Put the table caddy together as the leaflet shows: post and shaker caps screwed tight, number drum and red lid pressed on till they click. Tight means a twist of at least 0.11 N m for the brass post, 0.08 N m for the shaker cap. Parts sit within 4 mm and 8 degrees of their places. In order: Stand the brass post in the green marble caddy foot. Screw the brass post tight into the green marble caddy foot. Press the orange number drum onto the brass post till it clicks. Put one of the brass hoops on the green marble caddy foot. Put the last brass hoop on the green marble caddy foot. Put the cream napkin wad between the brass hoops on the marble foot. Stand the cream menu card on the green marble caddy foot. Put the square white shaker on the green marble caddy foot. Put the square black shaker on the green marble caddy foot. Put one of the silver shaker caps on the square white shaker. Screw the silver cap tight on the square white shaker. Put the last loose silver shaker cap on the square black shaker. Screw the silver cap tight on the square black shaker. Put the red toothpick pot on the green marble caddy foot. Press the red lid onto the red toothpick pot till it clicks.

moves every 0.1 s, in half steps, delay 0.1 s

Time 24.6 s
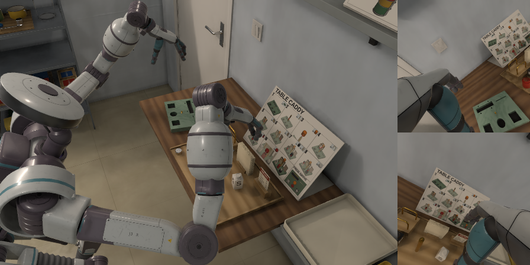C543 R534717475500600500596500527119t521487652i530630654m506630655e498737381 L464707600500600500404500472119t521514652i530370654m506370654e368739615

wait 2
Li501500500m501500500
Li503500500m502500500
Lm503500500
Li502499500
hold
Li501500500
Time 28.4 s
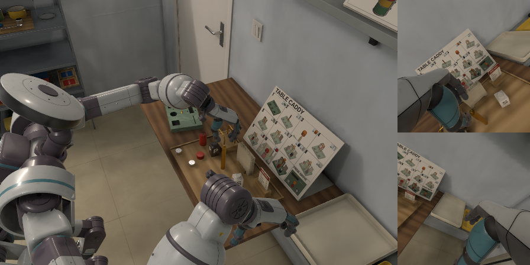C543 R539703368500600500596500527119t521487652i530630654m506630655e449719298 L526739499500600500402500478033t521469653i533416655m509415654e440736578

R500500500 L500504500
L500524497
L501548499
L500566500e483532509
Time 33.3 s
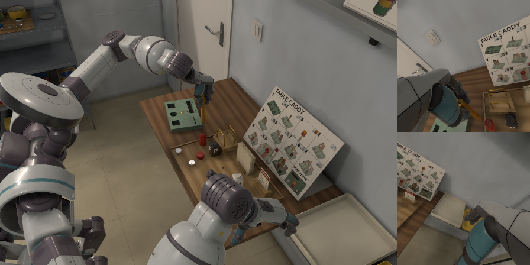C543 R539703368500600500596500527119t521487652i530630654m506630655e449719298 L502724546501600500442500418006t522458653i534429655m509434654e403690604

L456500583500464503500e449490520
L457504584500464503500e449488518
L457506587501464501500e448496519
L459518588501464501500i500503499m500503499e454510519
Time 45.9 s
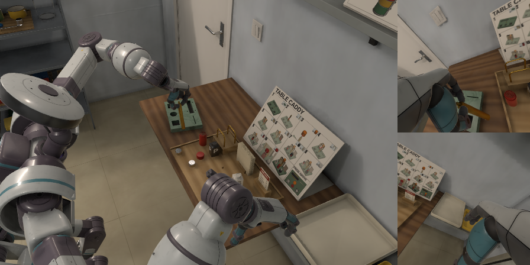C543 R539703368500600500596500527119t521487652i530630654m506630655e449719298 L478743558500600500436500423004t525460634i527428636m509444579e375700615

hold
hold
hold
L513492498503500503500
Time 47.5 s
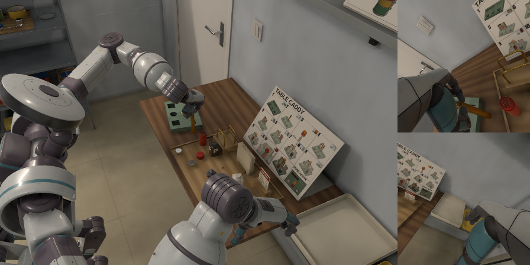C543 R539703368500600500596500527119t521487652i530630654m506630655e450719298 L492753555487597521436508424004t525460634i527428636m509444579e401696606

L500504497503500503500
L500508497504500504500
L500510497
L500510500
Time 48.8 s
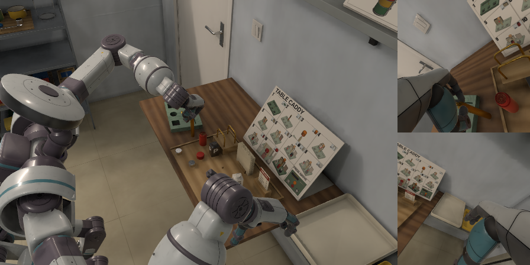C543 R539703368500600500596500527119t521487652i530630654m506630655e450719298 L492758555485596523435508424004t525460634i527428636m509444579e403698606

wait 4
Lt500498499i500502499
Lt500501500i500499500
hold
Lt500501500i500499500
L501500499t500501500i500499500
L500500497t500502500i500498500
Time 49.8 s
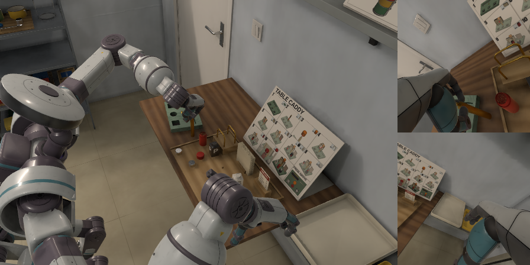C543 R539703368500600500596500527119t521487652i530630654m506630655e450719298 L492758555485596523435508424006t525461634i527426636m509444579e403698606

L499498499t500505500i499494500m500501502
L499494499t500508500i499490499m500501507
L501492499t500510500i498489499m500502509
L503486497t500510500i498489499m500501509
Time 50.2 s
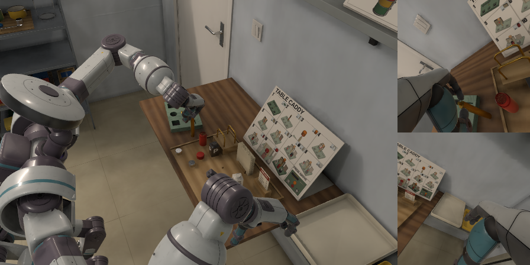C543 R539703368500600500596500527119t521487652i530630654m506630655e450719298 L492757555486596523435508424018t525469634i526416635m509446585e403698606

L504476496i498492500m500500506
L503462494m500499504
L503452491t500501500
L504446493e507474490
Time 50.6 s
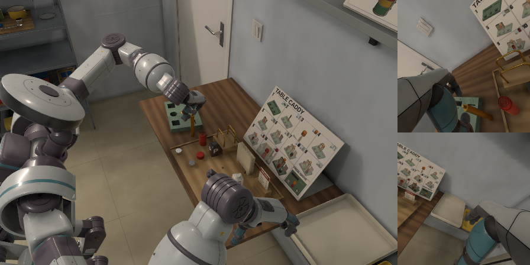C543 R539703368500600500596500527119t521487652i530630654m506630655e450719298 L493749553486596523435508424028t525476634i525409635m509446592e404695605

L504448493m500500501e504468490
L506452491
L504464493
L504478496
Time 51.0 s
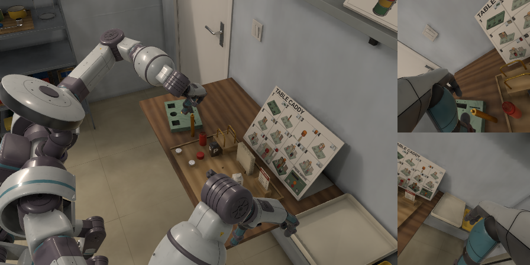C543 R539703368500600500596500527119t521487652i530630654m506630655e450720298 L494739552486596523435508424028t525476634i524409635m508446593e405690603

hold
L500500500
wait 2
Lt500502504i500496506m500500505
Lt500511514i502484516m499498524
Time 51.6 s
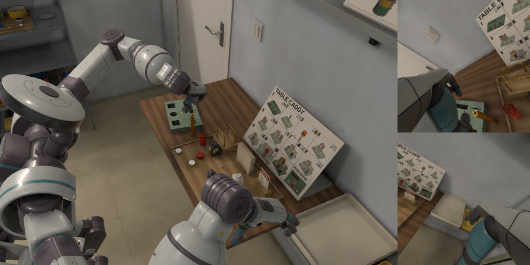C543 R539703368500600500596500527119t521487652i530630654m506630655e450720298 L494739551485596523435508424030t524476635i524407637m509446594e405690603

Lt500524519i506471518m498473550
Lt498532513i505473511m500434553
Lt497526504i507482502m502437533
Lm502456510
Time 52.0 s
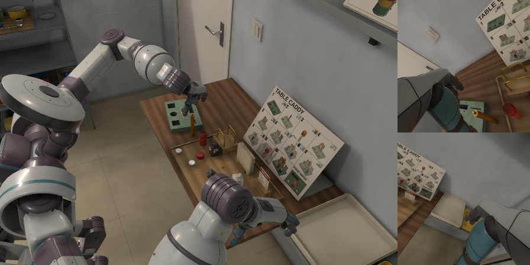C543 R539703368500600500596500527119t521487652i530630654m506630655e450720298 L494739551485596523435508424107t523509653i530374655m508390655e405690603

Li503497499m501480500
hold
hold
hold
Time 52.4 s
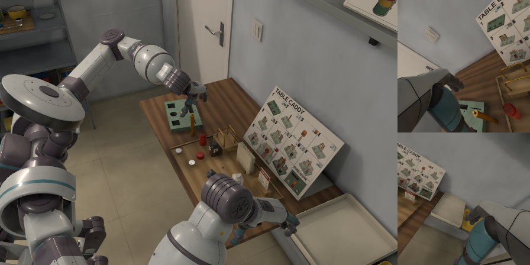C543 R539703368500600500596500527119t521487652i530630654m506630655e450720298 L494739551485596523435508424119t522513652i533374655m509370655e405690603

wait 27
L497492503494508497500t500493502i501500500m500502500
L494486503490518493500t500490502i501504500m500505500
L490492507484522490500t500488501i500507500m500508500
L489502511482522490500t500489500i500507499m500510500
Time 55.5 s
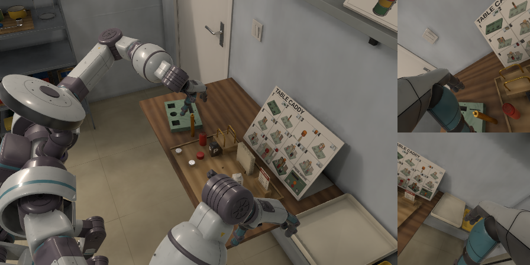C543 R539704368500600500596500527119t521487652i530630654m506630655e450720298 L493737552490598519429507430109t522506654i534379656m509374655e398692607

L492512511480522492500t499491499m500511500
L494516509480522492500t499491500i500505499m500511500
L497520506482522493500t500491500i500507500m500511500
L499522504483520495500t500490500i500509500m500510500e448522519
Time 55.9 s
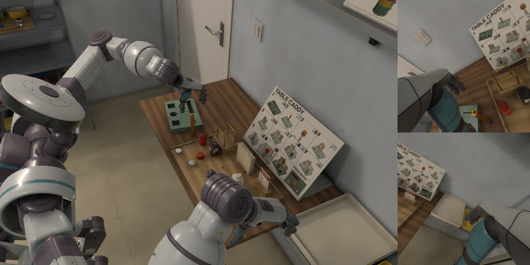C543 R539703368500600500596500527119t521487652i530630654m506630655e450720298 L492740553498600507419502441086t521493653i533386655m509388655e385699613

L500514506489512497500t500490500i500510500m500510500
L500504503494504497500t500491500i500510500m500511500
Lt500491500i500510500m500511500
Lt500492500i500511500m500511500
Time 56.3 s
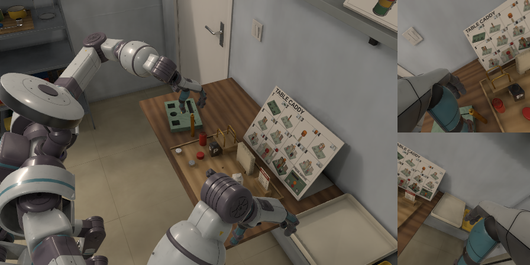C543 R539703368500600500596500527119t521487652i530630654m506630655e449719298 L492742553500600500415500448061t521481653i533399655m509401655e381700614

Lt500492500i500511500m500511500
Lt500491500i500511500m500505500
Lt500497500i500506500m500505500
Lt500497500i500504500m500503500
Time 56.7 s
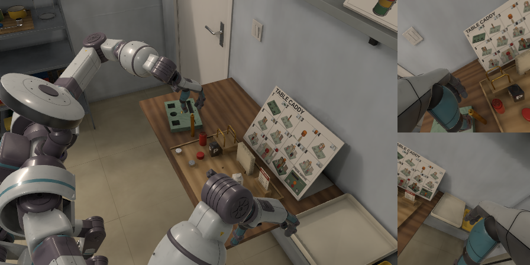C543 R539703368500600500596500527119t521487652i530630654m506630655e449719298 L492742553500600500415500448038t521471654i533413655m509412655e381700614

Lt500499499i500503499
L500514500t500499500i500501500
L500536500t500499500i500501500m500501500
L501558501t500495499i500502499m500503499
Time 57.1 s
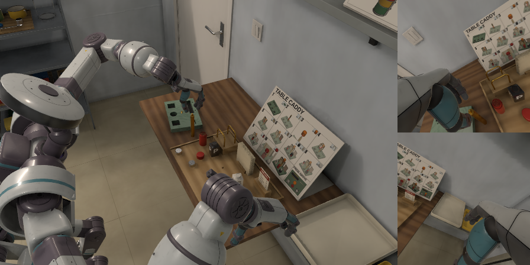C543 R539703368500600500596500527119t521487652i530630654m506630655e449719298 L492744553500600500415500448034t521470653i533416655m509415655e381701614

L501570501t500499500i500501500m500501500
L500566503i500499500m500499500e497520503
L497550500e494512503
L497528500
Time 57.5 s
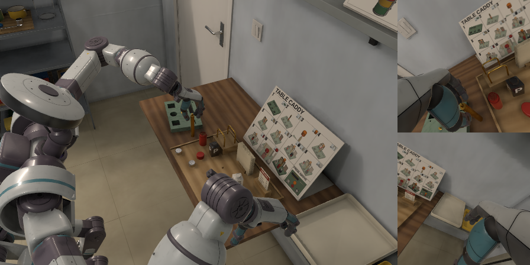C543 R539704368500600500596500527119t521487652i530630654m506630655e449719298 L492758554500600500415500448032t521468653i533416655m509416654e380706615

L499510499
hold
hold
hold
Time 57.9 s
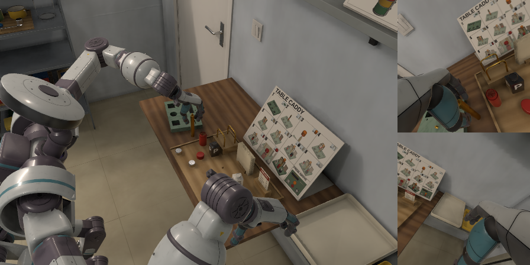C543 R539703368500600500596500527119t521487652i530630654m506630655e449719298 L492760553500600500415500448033t521468653i533416654m509415654e380706615

Lt500496500i500503500m500503500
Lt500495500i500505500m500505500
Lt500495500
Lt500496500i500505500m500505500
Lt500496500i500505500m500505500
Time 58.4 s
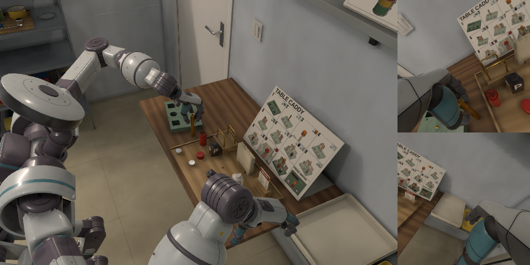C543 R539703368500600500596500527119t521487652i530630654m506630655e449719298 L492760553500600500415500448022t521463653i533421655m509421655e380706615

Lt500496500i500505500m500505500
Lt500496500i500505500m500505500
Lt500496500i500505500m500505500
Lt500496500i500505500m500505500
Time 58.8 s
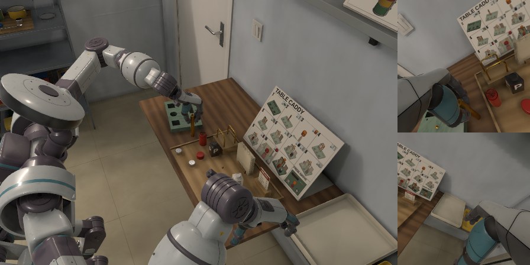C543 R539703368500600500596500527119t521487652i530630654m506630655e449719298 L492760553500600500415500448011t521459653i534427655m509427655e380706615

Lt500501500i500501500m500505500
Lt500494498i500503499m500502499
Lt501487496i499505498m500504497
hold
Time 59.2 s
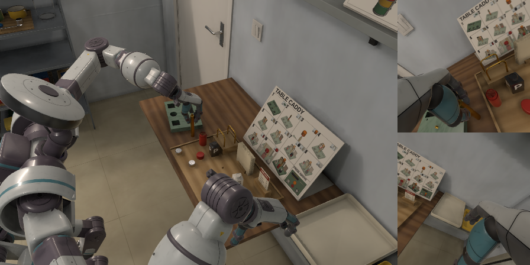C543 R539703368500600500596500527119t521487652i530630654m506630655e449719298 L492760553500600500415500448008t522457653i534429655m509429655e380706615

hold
L500482500t501488497i499506498m500505498
L501464501i499507498
L500444503500494500500t501488496
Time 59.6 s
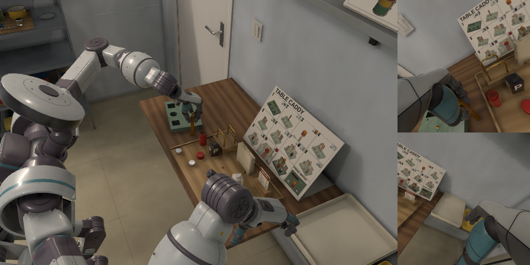C543 R539703368500600500596500527119t521487652i530630654m506630655e449719298 L492757554500600500415500448007t522456653i534428655m509429654e380706615

L497430506500486500500t501486495i498508497m499507497
L496430513500478500500t501485495i498509497e514470491
L493440518501470501500e513464493
L492448528501466501500t502485495
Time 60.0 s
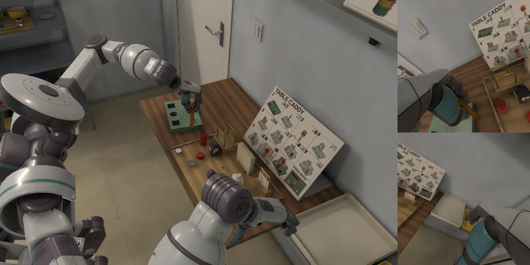C543 R539703368500600500596500527119t521487652i530630654m506630655e449719298 L491743556500600500424500435007t521456653i534429655m508429654e382700614

L488454535501464501500
L485464544500464500500
L482472550500464500500
L482478553501464501500
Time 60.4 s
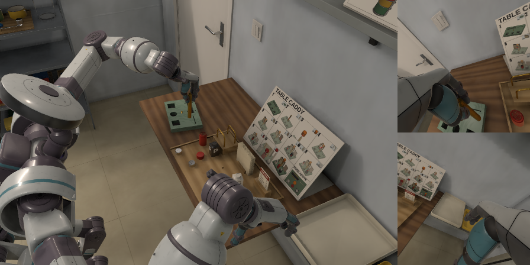C543 R539703368500600500596500527119t521487652i530630654m506630655e449719298 L488735565501600499444500417006t522456653i534429655m508429654e382697613

L481482551501464501500
L482488553501464501500e490490502
L482492555501464501500
L482498555501464501500
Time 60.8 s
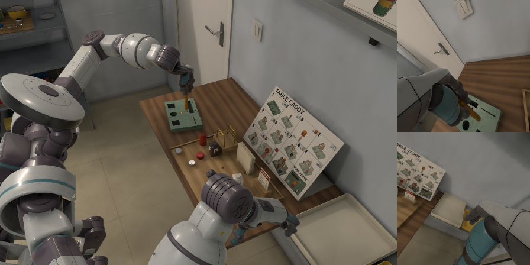C543 R539703368500600500596500527119t521487652i530630654m506630655e449719298 L484733577501600499468499405006t522455653i534429655m508429654e380696614

L481510554501466501500
L482522550501466501500
L483534543501464501500
L488546530501466501500e503502500
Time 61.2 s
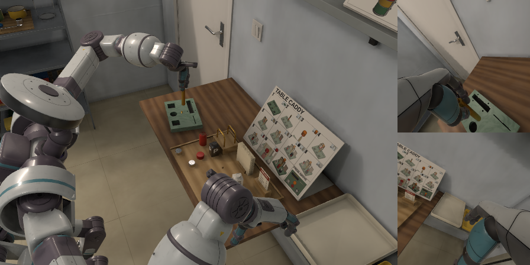C543 R539703368500600500596500527119t521487652i530630654m506630655e449719298 L480737587500600499493499400006t522455653i534429655m508429654e378699614

L492554520501470501500e508496497
L497550509503480500500e507498499
L500544503501490501500
L500524500i498510496
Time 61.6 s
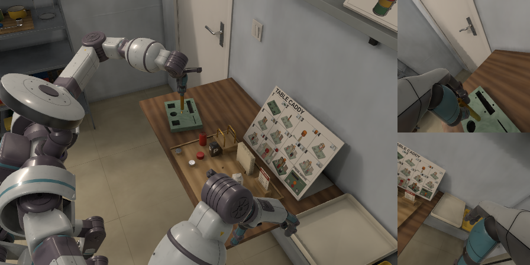C543 R539703368500600500596500527119t521487652i530630654m506630655e449719298 L479748590500600500509500400006t522455653i534429655m508429654e380699614

L500506500500500500500
hold
hold
L499498499
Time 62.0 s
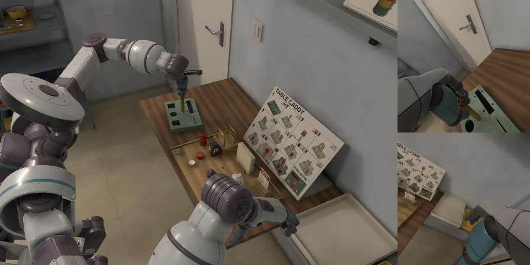C543 R539703368500600500596500527119t521487652i530630654m506630655e449719298 L479749590500600500509500400006t521455653i535430654m508430654e380700614

hold
L497500500503500500500
L496504499508500500500
L497504497508500500500
hold
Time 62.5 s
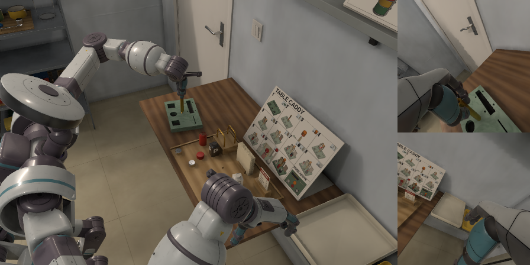C543 R539703368500600500596500527119t521487652i530630654m506630655e449719298 L479750590500600504509504401006t521455653i535430654m508430654e380700614

hold
hold
L499500501
L497500503
L497504503501500499500
